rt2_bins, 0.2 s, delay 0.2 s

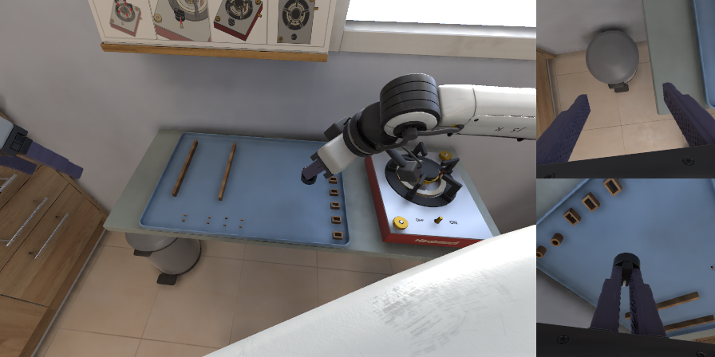R 428 -234 109, 43 16 -89, -35 94 0, 11. L 590 286 144, 28 -14 -95, -44 -90 0, 93. Base. Head -20 52. Camera 141 -26 516, 58 -21 -79, -34 -94 0

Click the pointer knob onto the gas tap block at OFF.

0 107 108 134 128 127 151 254 128 128 128 128 128 128 69 128 128 128 128 128
